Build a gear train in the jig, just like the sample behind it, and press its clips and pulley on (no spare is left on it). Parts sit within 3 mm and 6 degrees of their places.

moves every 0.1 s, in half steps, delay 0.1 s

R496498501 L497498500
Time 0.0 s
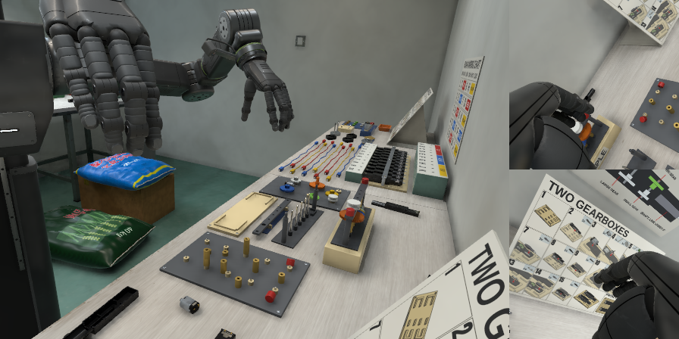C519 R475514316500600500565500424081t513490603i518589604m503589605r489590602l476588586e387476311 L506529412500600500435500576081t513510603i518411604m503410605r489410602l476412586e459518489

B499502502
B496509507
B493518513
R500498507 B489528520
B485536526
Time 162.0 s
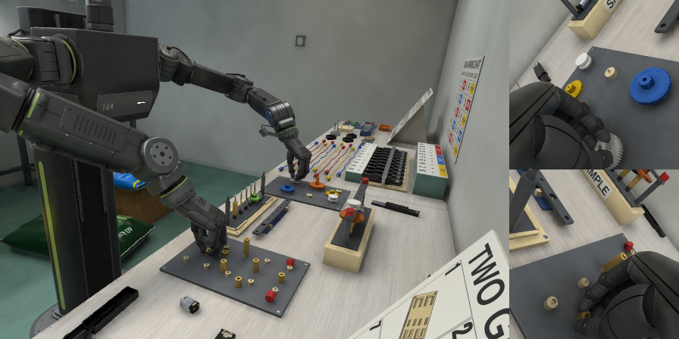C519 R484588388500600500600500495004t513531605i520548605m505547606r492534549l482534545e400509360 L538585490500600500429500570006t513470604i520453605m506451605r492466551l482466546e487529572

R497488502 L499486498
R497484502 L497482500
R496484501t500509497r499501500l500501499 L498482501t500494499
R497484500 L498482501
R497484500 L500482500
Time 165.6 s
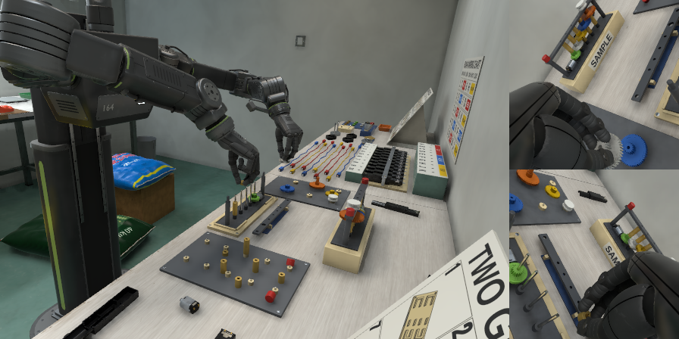C519 R499566427499600500600501504004t511531605i520548605m505547606r491535549l482535544e426498374 L526565476500600501442500582006t513470605i520453605m506451605r491465549l481465544e491525568

R517510567500498500500t502508498m500495498 L475492476
R514512559 L478494477498506501500
R510514545 L481496481
R505518531 L485496486500504500500
R502518516 L488496491
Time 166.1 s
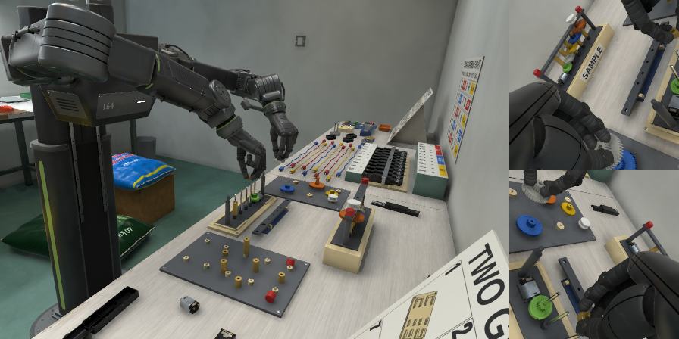C519 R502568440500600500600501505004t512531605i520548605m505546606r491535549l482535544e435499382 L522564472500600500446500584006t513470605i520453605m506451605r491465549l481465544e492525565

R500516507 L492496493
hold
L496498498
hold
hold
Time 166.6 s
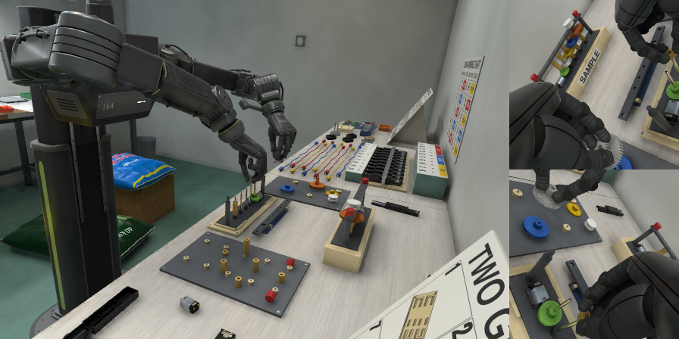C519 R503571442500600500600500505004t512531605i520548605m505546606r491535549l482535544e437501383 L521563471500600501447500585006t513470605i520453605m506451605r491465549l481465544e493525564

hold
R498498497
hold
R498500497
R496502498
R497504500 Lt500493497i499502499
R497504500
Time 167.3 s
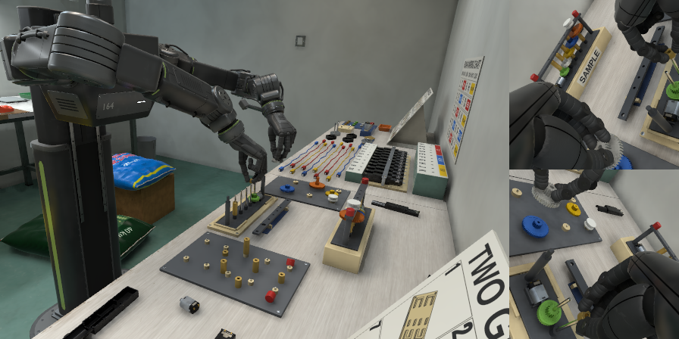C519 R503571442500600500600500505004t512531605i520548605m505546606r491535549l482535544e437501383 L521563471500600501447500585006t513470605i520453605m506451605r491465549l481465544e492525564

R498506501
R497506500
R497508500
R497510500
R499512498
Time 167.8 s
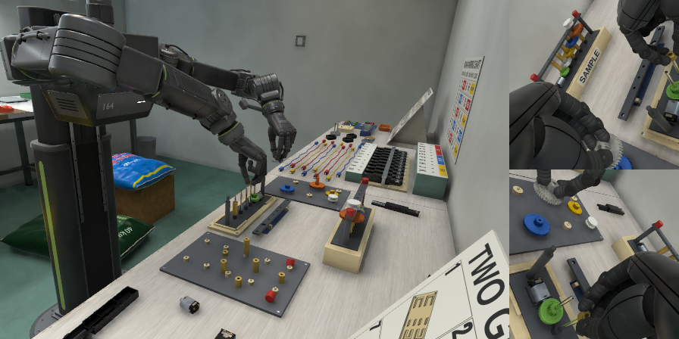C519 R503572442500600500600500505004t512531605i520548605m505546606r491535549l482535544e437502383 L521563471500600501447500585005t513470604i520452605m506451605r491465549l481465544e492525564

R497512500
R497512500
R497512500
R497512500
R497512500
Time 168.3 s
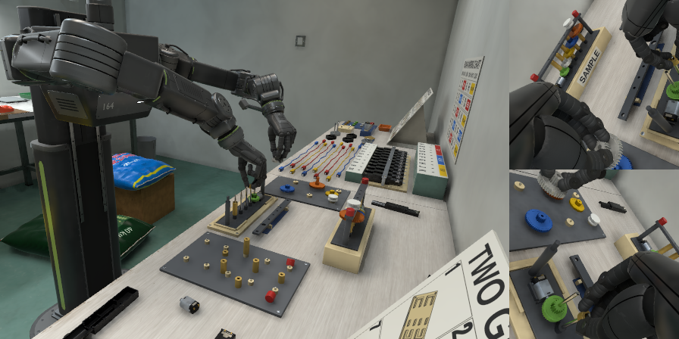C519 R503575442500600500600500505004t512531605i520548605m505546606r491535549l482535544e437503383 L521563471500600501447500585005t513470604i520452605m506451605r491465549l481465544e492525564

R497512500
R497512500 Lt499493499m499504499
R497514500
R497512500
R497510500
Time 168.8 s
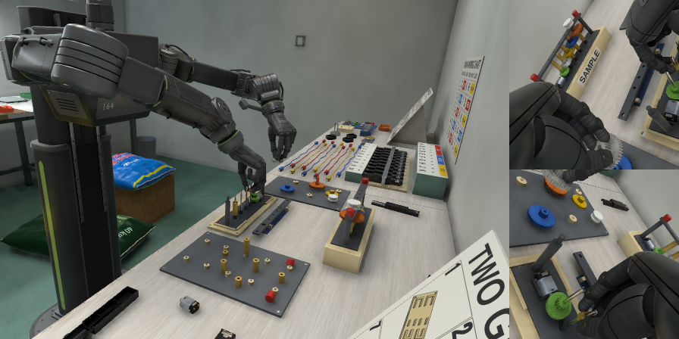C519 R503577442500600500600500505004t512531605i520548605m505546606r491535549l482535544e438505383 L521563471500600501447500585005t513470605i520452605m505451605r491465549l481465544e492525564

hold
Rt500509497i499495499
hold
hold
Rt500506498i499496499m500497499
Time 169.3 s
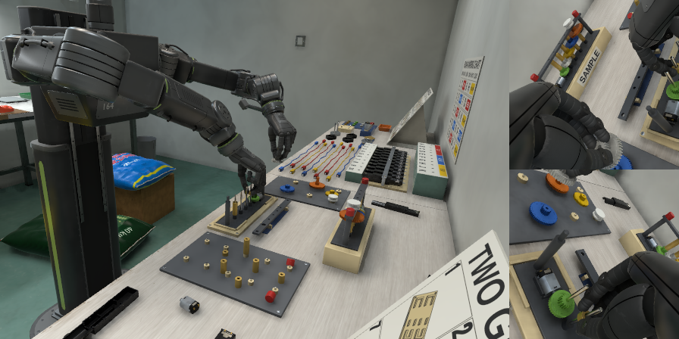C519 R503579442500600500600500505003t512531605i520548606m505546606r491535549l482535544e438506383 L521563471500600501447500585005t513469605i520452605m505451606r491465549l481465544e492525564

Rt500502499i500499499m500499499
Rt500499500i500501500m500501500
Rt500499500i500502500
Rt500498500i500502500m500502500
Rt500498500i500503500m500502500
